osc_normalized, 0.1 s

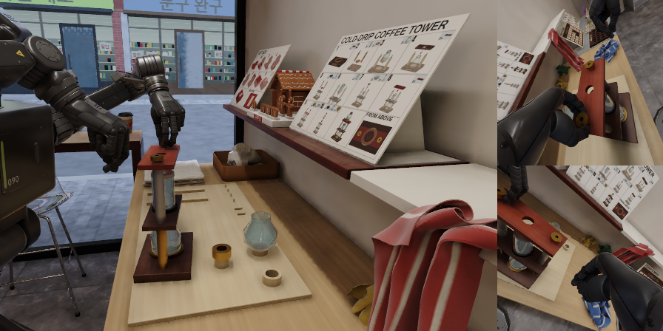R 368 -139 1093, 0 0 -100, 98 17 0, 0, tips 15 52 119, 24 48 125, 5 39 118, -10 43 56, -22 41 51. L 404 133 1092, 0 1 -100, -64 77 1, 23, tips 16 -26 124, 24 -65 125, 7 -63 125, -10 -41 58, -21 -40 53. Base. Camera 642 -770 1281, 0 96 -27, 100 1 2

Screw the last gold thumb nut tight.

[0.000, -0.003, 0.000, 0.000, 0.000, 0.000, 1.00, 0.000, 0.000, 0.000, 0.000, 0.000, 0.000, 0.000, 0.000, 0.000, 0.000, 0.000, 0.000, 0.000, 0.000, 0.000, 0.000, 0.003, 0.001, -0.007, 0.002, -0.321, 0.83, 0.000, 0.000, 0.000, 0.000, 0.000, 0.000, 0.000, 0.000, 0.000, 0.000, 0.000, 0.000, 0.000, 0.000, 0.000, 0.000, 0.000, 0.000]
